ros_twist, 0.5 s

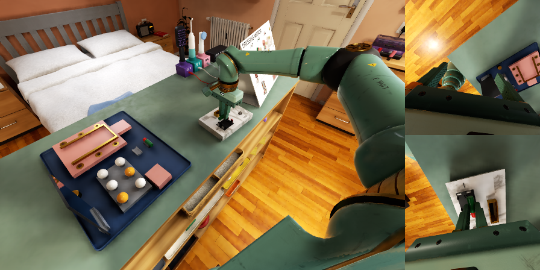R 546 -369 74, 0 0 -100, 97 23 0, 13. L 370 369 323, 1 0 -100, 87 -50 0, 110. Base. Head -30 47. Camera 147 -40 504, 59 -34 -73, -50 -87 0

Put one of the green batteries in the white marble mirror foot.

right_twist: {linear: {x: -0.003, y: 0.001, z: -0.015}, angular: {x: -0.02, y: -0.01, z: 0.00}}
right_gripper: {position: 0.000}
left_twist: {linear: {x: 0.000, y: 0.000, z: 0.000}, angular: {x: 0.00, y: 0.00, z: 0.00}}
left_gripper: {position: 0.110}
cmd_vel: {linear: {x: 0.000, y: 0.000}, angular: {z: 0.000}}
head: {pan: 0.00, tilt: 0.00}
